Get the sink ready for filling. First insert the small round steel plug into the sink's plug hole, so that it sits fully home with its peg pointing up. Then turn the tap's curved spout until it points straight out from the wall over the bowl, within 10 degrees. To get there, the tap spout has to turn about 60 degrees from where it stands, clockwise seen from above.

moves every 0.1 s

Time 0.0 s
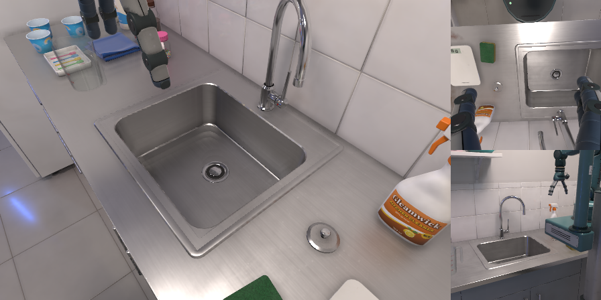C546 R474531316500600500438500578106t500437622i510562623m490562623e439468271

hold
R499502499
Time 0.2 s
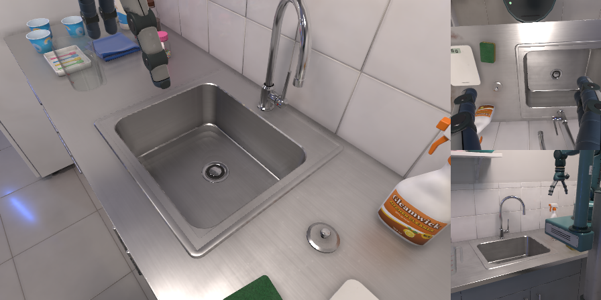C546 R474531316500600500438500578106t500437622i510562623m490562623e439468271

R499507499e500507500
R500514500e500515500
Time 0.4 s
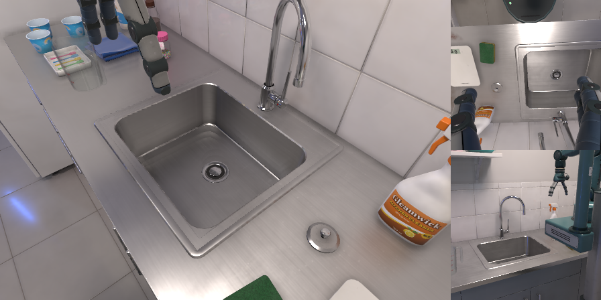C546 R474533316500600500438500578106t500437622i510562623m490562623e439469271

R500520500e500520500
R500524499e500521500
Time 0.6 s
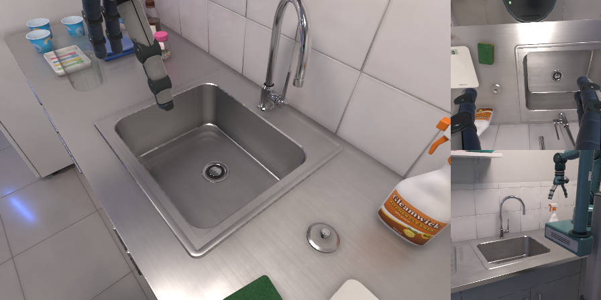C546 R474538316500600500438500578106t500437622i510562623m490562623e440473271

R499524499e500521500
R499522500e500521500
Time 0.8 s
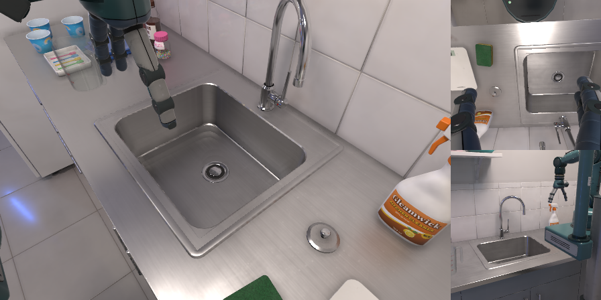C546 R474544316500600500438500578106t500437622i510562623m490562623e440478271

R499521500e500521500
R500521499e500521500
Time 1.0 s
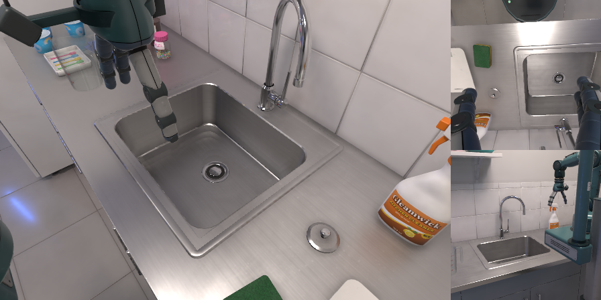C546 R474548316500600500438500578106t500437622i510562623m490562623e440482271

R500520499e500521500
R500521499e500521500
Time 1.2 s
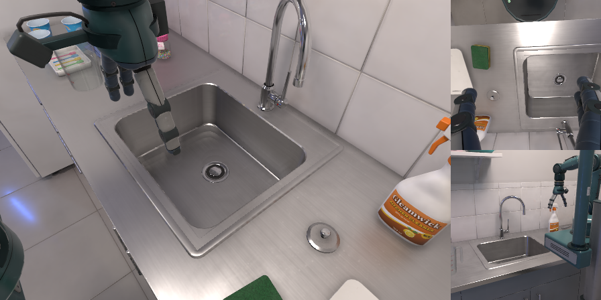C546 R474553316500600500438500578106t500437622i510562623m490562623e440487271

R499520500e500521500
R499520500e500521500
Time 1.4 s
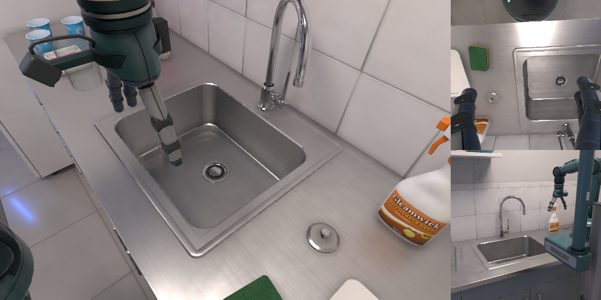C546 R474557316500600500438500578106t500437622i510562623m490562623e440491271

R499520500e500521500
R500519499e500521500
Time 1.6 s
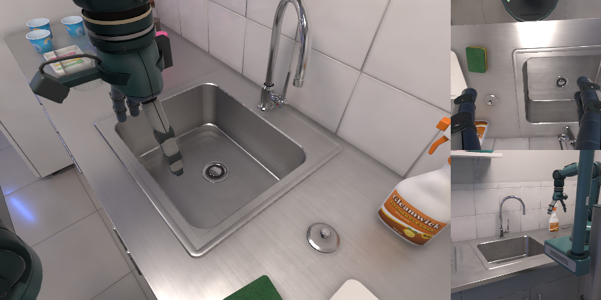C546 R474562316500600500438500578106t500437622i510562623m490562623e440496271

R500514499e499521499
R500507499e499513499
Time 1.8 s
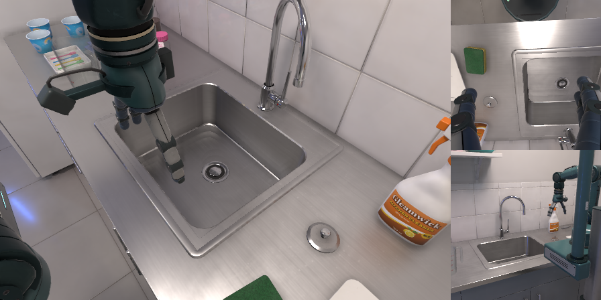C546 R474565316500600500438500578106t500437622i510562623m490562623e439501271

hold
hold
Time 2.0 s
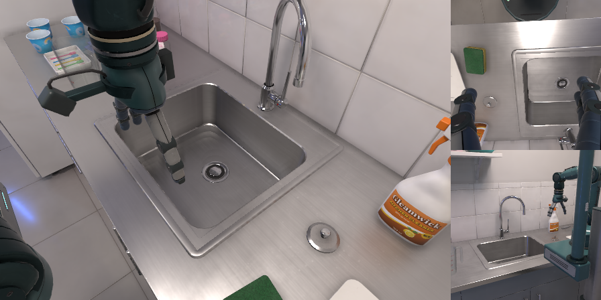C546 R474564316500600500438500578106t500437622i510562623m490562623e439502271

hold
hold
R509506500501502499500t500505500i500495500m500495500
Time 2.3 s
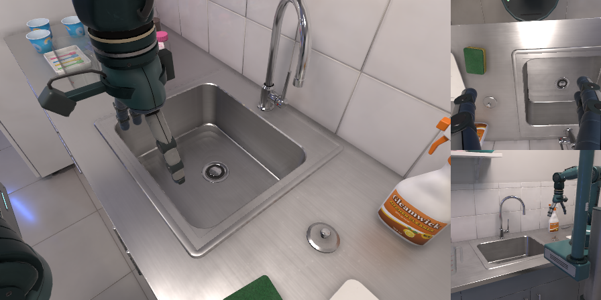C546 R474565316500600500438500578106t500437622i510562623m490562623e439502271

R519513500502505497500t500512500i500488500m500488500
R527519500502507496500t500511500i500489500m500489500
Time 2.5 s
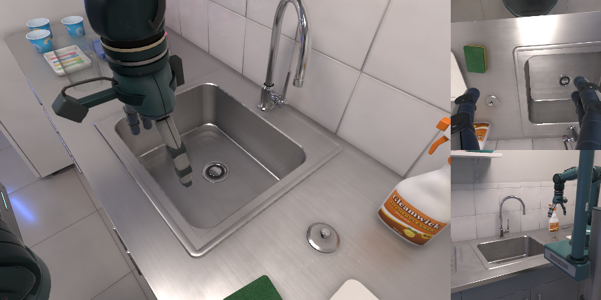C546 R478567316502600501440500580100t500442623i510557624m490557624e441501272

R533522500503509495500t500510499i500490499m500490499
R538525501503510494500t500507499i500490499m500490499e518503510
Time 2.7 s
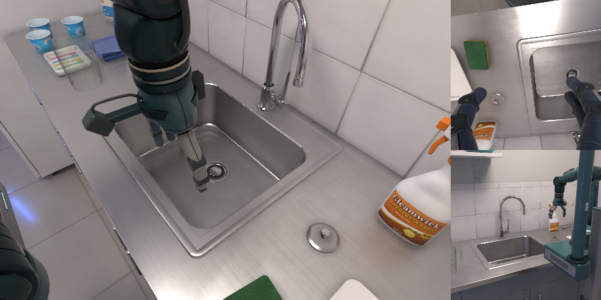C546 R485572316505600503446500584086t500449623i510550624m490550624e444502274

R541528501503510493500t500506500i500489500m500489500
R543529500504511492500t500505500i500488500m500488500
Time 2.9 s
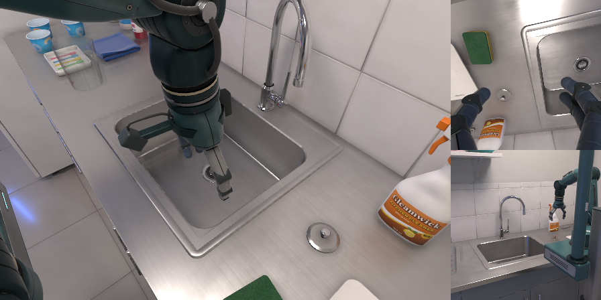C546 R494578316510599504452501588076t500453622i510543623m490543623e449503277

R543528501504511492500t500506500i500488500m500488500
R542528502504511493500t500507500i500488500m500488500
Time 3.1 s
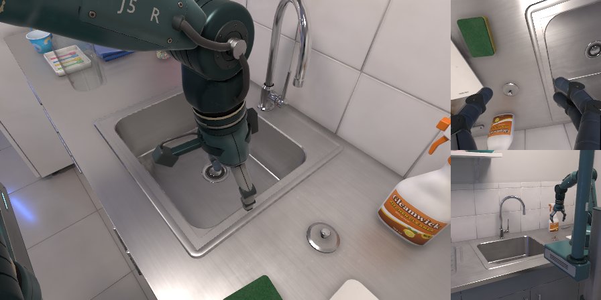C546 R504584316515599505460501592066t500456622i510536623m490536623e454504280

R543528502504511493500t500508500i500489500m500489500
R543528502504509493500t500509500i500495500m500495500
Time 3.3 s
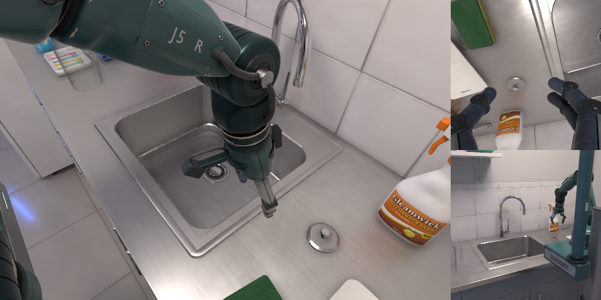C546 R513591316520598506468501595054t500461622i510529623m490529623e461507283

R542528503503506495500t500509500i500495500m500495500
R540526503501503497500t500509500
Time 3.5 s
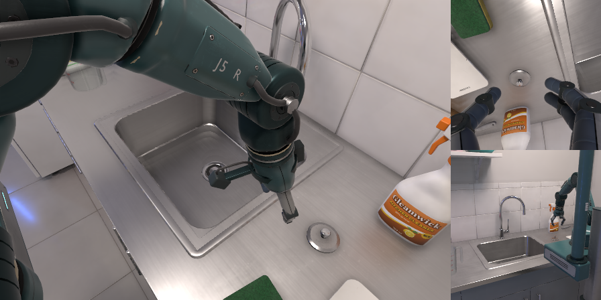C546 R522597316523597507472500596047t500466622i510527623m490527623e468511286

R537524503t500503500i500496500m500496500
R532521503t500512498i500489498m500489498
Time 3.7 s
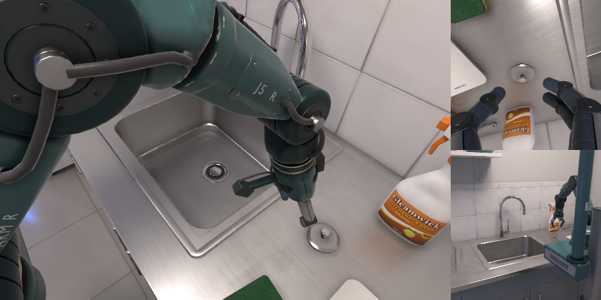C546 R531602316524597507473500596040t500470622i510525623m490525623e474516289

R527518503t500502500i500498500m500498500
R521514503t500512497i500493498m500493498
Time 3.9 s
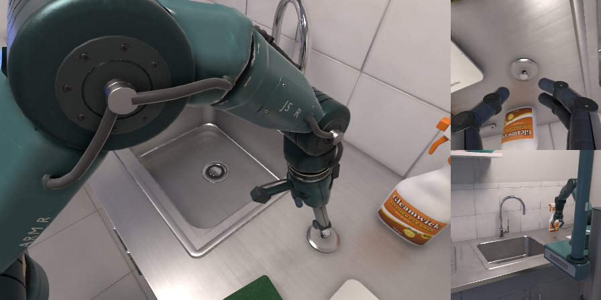C546 R537607317524597507473500596030t500475622i510520622m490520622e479521291

R516510502t500499501i500505501m500505501
R509505501
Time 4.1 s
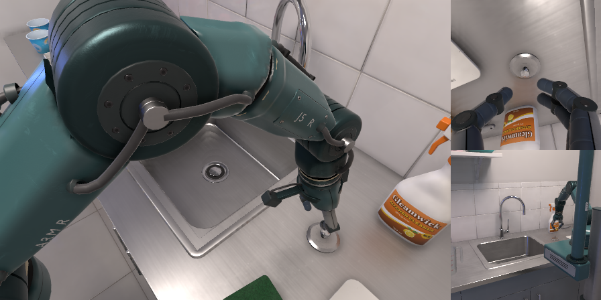C546 R541609317524597507473500596026t500479621i510519622m490519622e482524292

hold
hold
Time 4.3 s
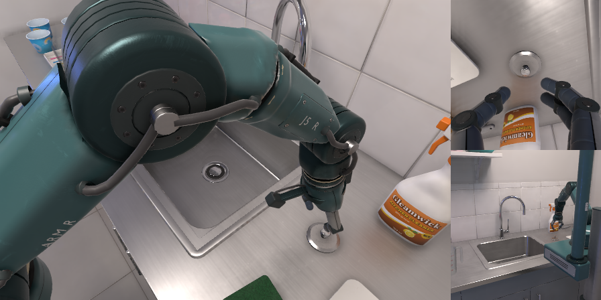C546 R542610317524597507473500596034t500475622i510524623m490524623e483525292

hold
hold
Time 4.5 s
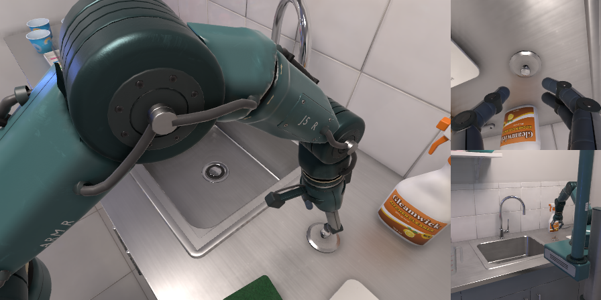C546 R542610317525597507473500596035t500475623i510524623m490524623e483524292

hold
hold
R498499500
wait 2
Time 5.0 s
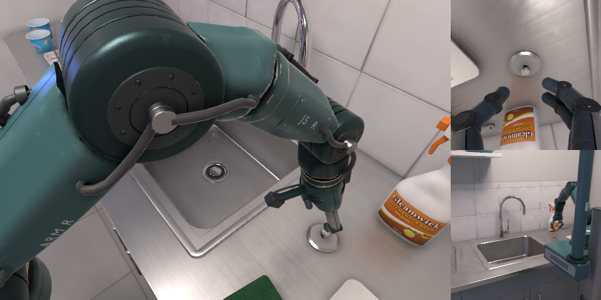C546 R541609317525597507473500596035t500475623i510524623m490524623e483524292

hold
R502507500
R506516501
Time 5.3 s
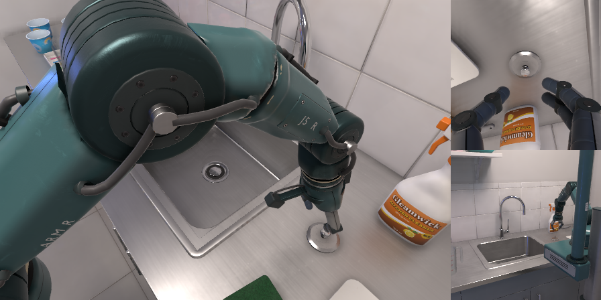C546 R542611317525597507473500596035t500475623i510524623m490524623e484525292

R509522502
R510524502501501499500
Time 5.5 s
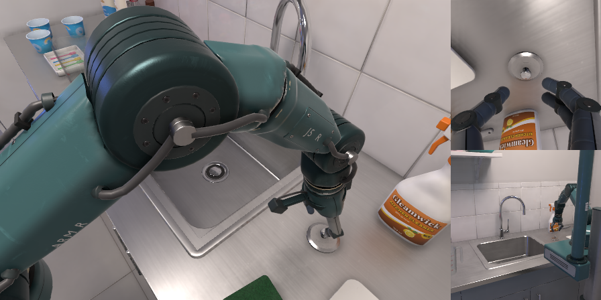C546 R544616318525597507473500596035t500475623i510524623m490524623e486529294

R509524502
R507522502
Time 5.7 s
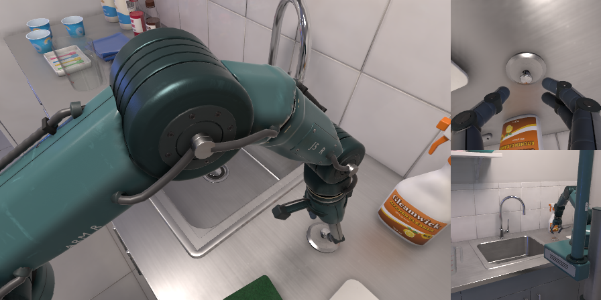C546 R546621318525597507474500597035t500475623i510524623m490524623e489533295

R506518502
R505515502
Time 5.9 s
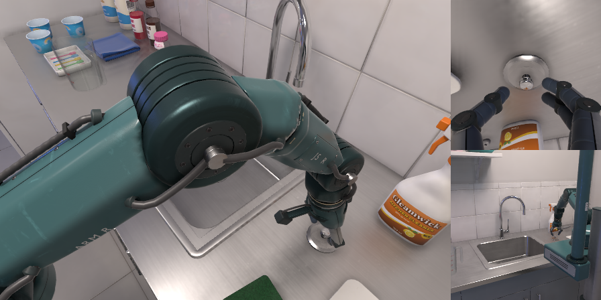C546 R548625319525597507474500597035t500475623i510524623m490524623e491537296

R503512501
R502509500500500500500
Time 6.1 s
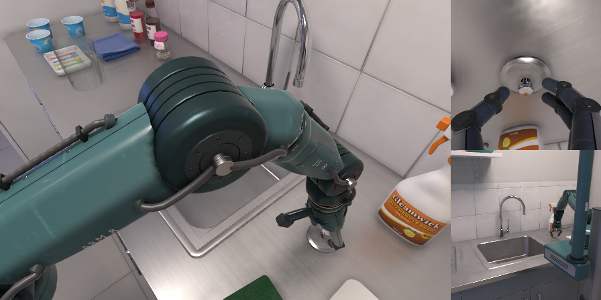C546 R549628319525597507474500597035t500475623i510524623m490524623e492539296

hold
hold
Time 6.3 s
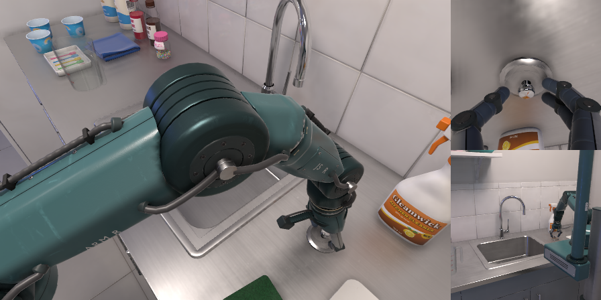C546 R549630319525597507474500597035t500475623i510524623m490524623e492540296

hold
Rt500505500i500495500m500495500
R499500500t500506500
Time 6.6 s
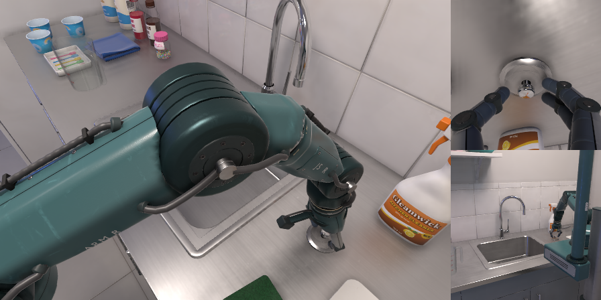C546 R549629319525597507474500596034t500475623i510524623m490524623e492540296

Rt500506500i500495500m500495500
Rt500506500i500494500m500494500
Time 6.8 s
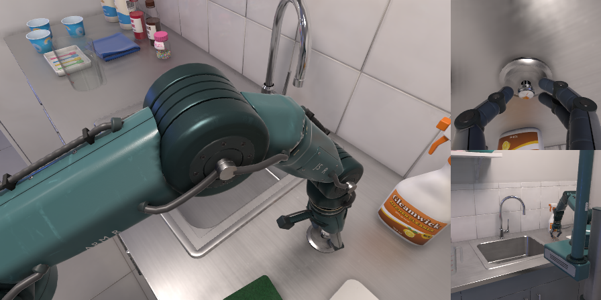C546 R549630319525597507474500596026t500480623i510520623m490520623e492540296

Rt500506500i500495500m500495500
Rt500506500i500494500m500494500
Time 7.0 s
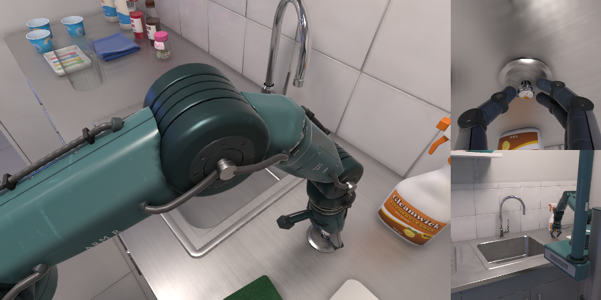C546 R549630319525597507474500596019t500483623i510517623m490517623e492540296

Rt500506500i500494500m500494500
Rt500501500i500494500m500497500
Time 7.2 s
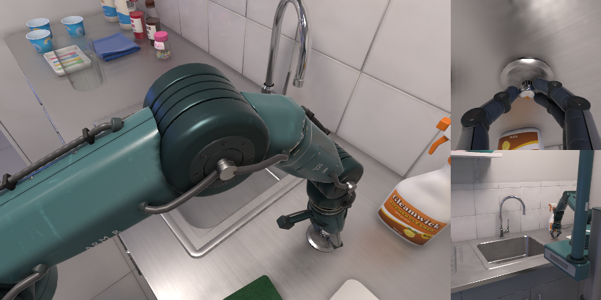C546 R549630319525597507474500596015t500485623i510514624m490515624e492540296

Rt500503499i500499499m500498499
Rt500508497i500496498m500494498
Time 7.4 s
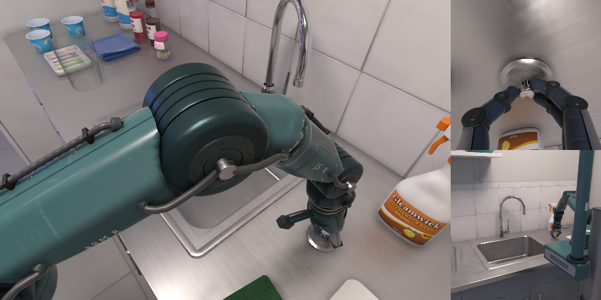C546 R549630319525597507474500596015t500485623i510513624m490515624e492540297

Rt500513494i500493496m500491496
R499499499t500512495i500493497
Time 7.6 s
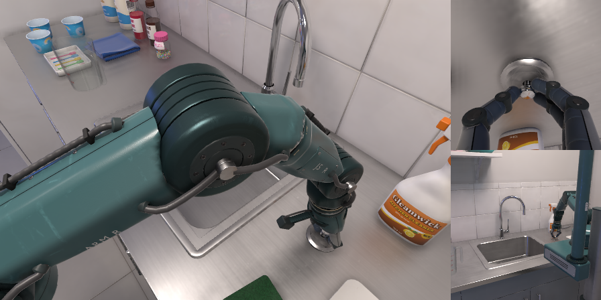C546 R549630319525597507474500596012t500487622i510512623m490515623e492540296

Rm500491497
Rm500490497
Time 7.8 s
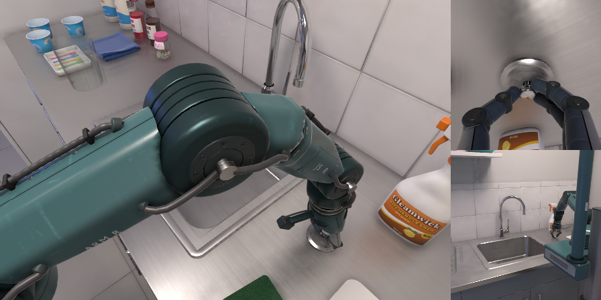C546 R549630319525597507474500596012t500487622i510512623m490515623e492540296

hold
R498495500
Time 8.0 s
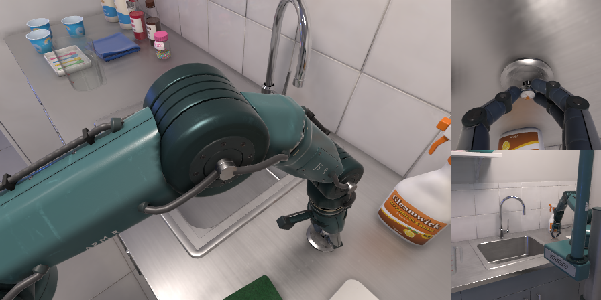C546 R549629319525597507474500596012t500487622i510512623m490515624e492540296

R496489499
R493481499
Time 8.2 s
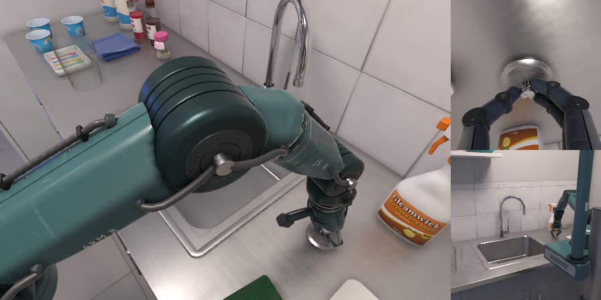C546 R548627319525597507474500596012t500487622i510512623m490515624e492539296

R490474500
R484470505500498500500
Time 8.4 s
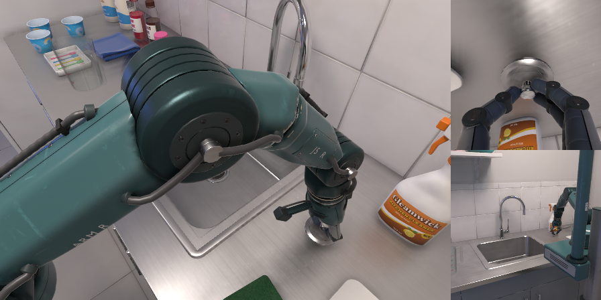C546 R546621319525596507474500596012t500487622i510512623m490515624e489534295

R477470515500495500500
R471476525500490500500t500512495i500493498m500489496
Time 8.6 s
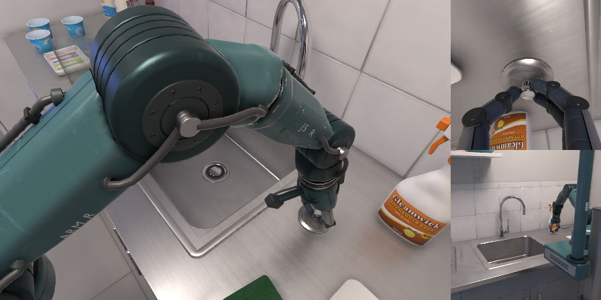C546 R541615324525596509469500595012t500487622i510512623m490515624e486529296

R467486533499486500500t500513494i500492497m500488495
R465494538499484500500i500491497m500487495e484495515
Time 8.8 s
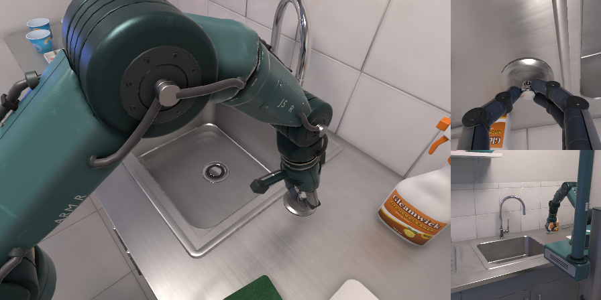C546 R534612332524596511458501591012t500487622i510512623m490514623e482525299

R465498539500483501500t500514494
R466499538500483501500
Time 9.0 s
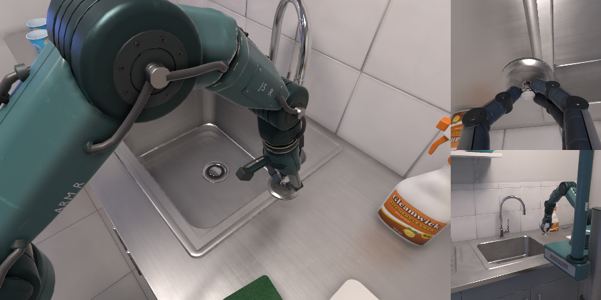C546 R527612340522597514447500585012t500487622i510512623m490514623e478525302

R466500539500483500500
R465502540500483500500
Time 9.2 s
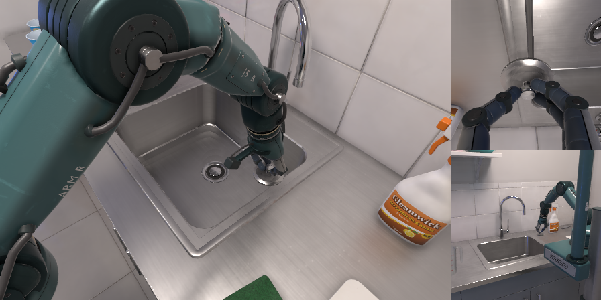C546 R520613350521597516437501577012t500487622i510512623m490514623e476524306

R465506540501484500500
R467511538501484500500
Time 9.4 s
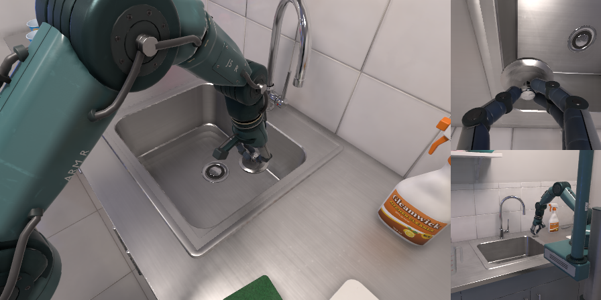C546 R513614359519596519428501569011t500487622i510512623m490514623e473525312

R469517536500484500500
R470523534500488501500
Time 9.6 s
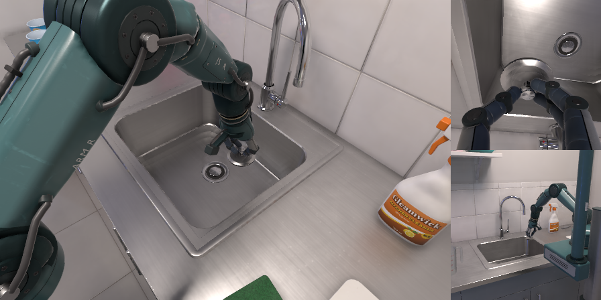C546 R507619367516597520420501560011t500487622i510512623m490514623e471527317

R472528532
R475531528
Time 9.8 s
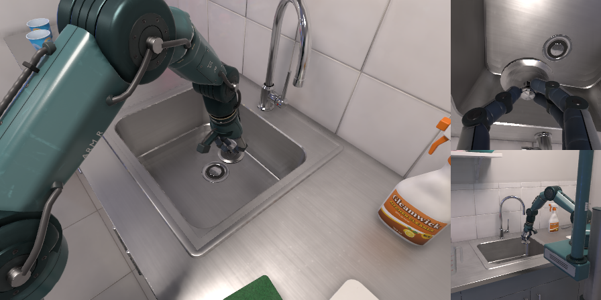C546 R502625374515597521419500558011t500487622i510512623m490514623e470531324

R478533523
R483533518
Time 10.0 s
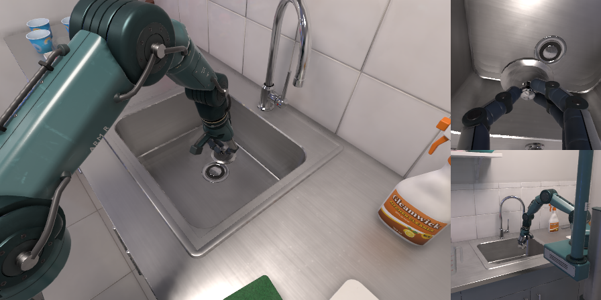C546 R497633379515597520419500559011t500487622i510512623m490514623e469536330

R487530514
R490524510
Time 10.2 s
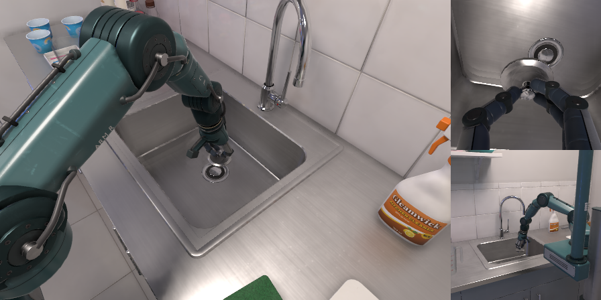C546 R495639382515597520419500559011t500487622i510512623m490514623e468541335

R492519507
R495513504
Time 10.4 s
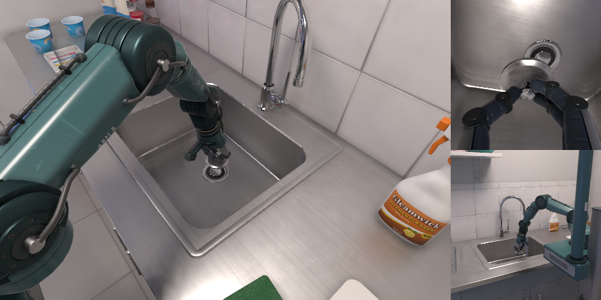C546 R493643384515597521419500559011t500487622i510512623m490514623e467545337

R498505501
R499500499
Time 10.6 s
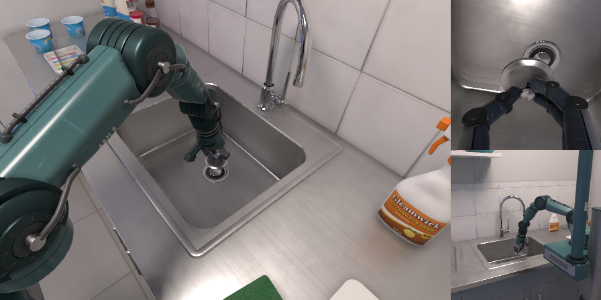C546 R493644385515597521419500559011t500487622i510512623m490514623e467546338

hold
Rt500510497i500495499m500489496
hold
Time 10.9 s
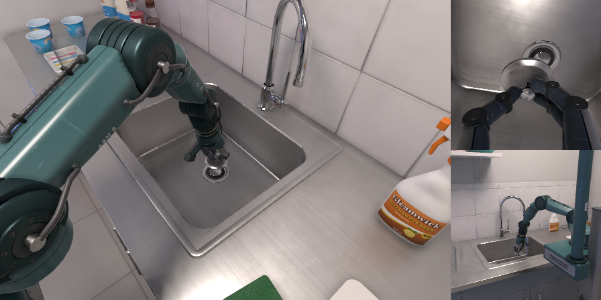C546 R493644385515597521419500559012t500487622i510512623m490514623e467546338

Rt500510496
R501499498
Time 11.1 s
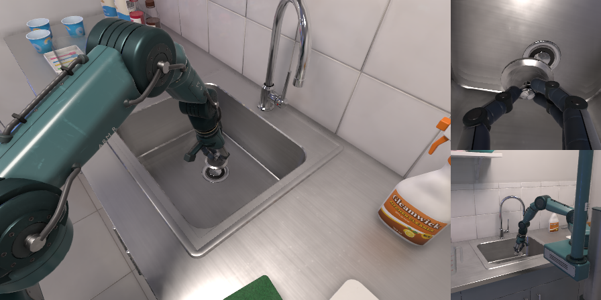C546 R493644385515597521419500559012t500487623i510512623m490514623e467546338

hold
hold
